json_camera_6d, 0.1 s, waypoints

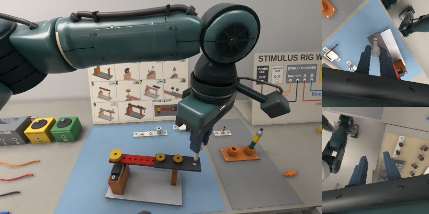R 381 114 215, 0 80 59, 89 -27 38, 33. L 81 74 309, 1 80 61, -73 42 -54, 18. Base. Head -6 37. Camera 1301, 0 -80 -60
{"right": {"position": [0.381, 0.114, 0.215], "rotation": [-0.464, -0.528, 0.711, 0.886, -0.273, 0.375], "gripper": 0.033}, "left": {"position": [0.081, 0.074, 0.309], "rotation": [0.687, 0.434, -0.583, -0.727, 0.423, -0.541], "gripper": 0.018}, "base": [0.000, 0.000, 0.000], "head": [-0.100, 0.650]}

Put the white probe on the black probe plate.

{"right": {"position": [0.382, 0.114, 0.214], "rotation": [-0.461, -0.531, 0.711, 0.887, -0.270, 0.374], "gripper": 0.032}, "left": {"position": [0.083, 0.079, 0.313], "rotation": [0.682, 0.436, -0.587, -0.731, 0.421, -0.537], "gripper": 0.000}, "base": [0.000, 0.000, 0.000], "head": [-0.113, 0.650]}
